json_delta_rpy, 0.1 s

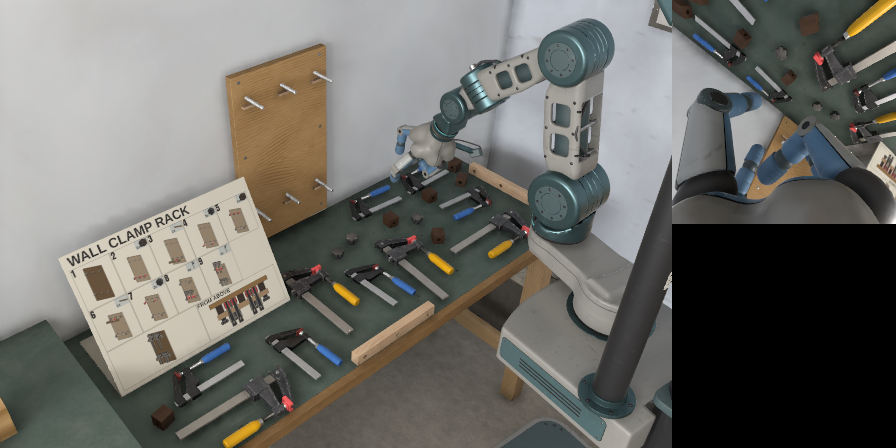R 621 9 216, 49 2 -87, -3 100 0, 84, tips 0 -51 157, -22 0 100, 0 52 157, -55 0 153. Base. Camera -412 940 1119, 65 -45 -61, -57 -82 0

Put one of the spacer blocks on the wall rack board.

{"arm": {"position": {"x": 5.0, "y": 1.4, "z": -9.8}, "rotation": {"roll": 0.2, "pitch": -1.3, "yaw": 0.0}, "ring": {"ring_x": -1.2, "ring_y": 0.0, "ring_z": 0.6}}}
